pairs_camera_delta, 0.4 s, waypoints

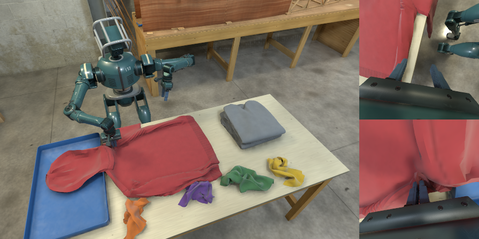R -418 163 1390, -3 65 76, -95 22 -23, 4. L -109 -159 1545, -17 88 45, -34 -48 81, 60. Base. Camera 1938, 0 -71 -70

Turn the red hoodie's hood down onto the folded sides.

R: position x=+0 y=+1 z=+1 rotation rx=+0.0 ry=-0.1 rz=+0.1 grip=-4 | L: position x=-1 y=+35 z=+34 rotation rx=+0.1 ry=+0.0 rz=+0.0 | base forward=+0 left=+0 turn_left=+0.0
